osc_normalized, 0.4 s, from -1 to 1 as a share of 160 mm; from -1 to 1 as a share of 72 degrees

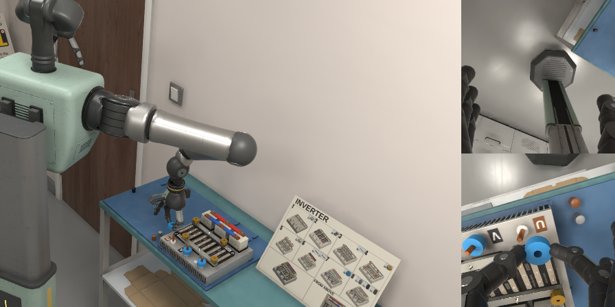R 262 -351 119, -1 0 -100, 60 80 0, 23, tips 0 -22 144, 23 82 144, 0 19 146, -23 77 145. L 437 209 547, 0 0 -100, 0 -100 0, 126, tips 0 76 145, 23 -74 147, 0 -74 147, -23 -74 147. Base. Camera -1084 -878 1239, 84 22 -49, 33 -93 14

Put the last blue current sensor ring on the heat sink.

[-0.081, -0.089, -0.044, 0.000, 0.000, 0.000, 0.87, 0.000, 0.000, 0.000, 0.000, 0.000, 0.000, 0.000, 0.000, 0.000, 0.000, 0.000, 0.000, 0.003, 0.000, -0.001, 0.000, 0.000, 0.000, -1.00, 0.000, 0.000, 0.000, 0.000, 0.000, 0.000, 0.000, 0.000, 0.000, 0.000, 0.000, 0.000, 0.000, 0.000, 0.000]
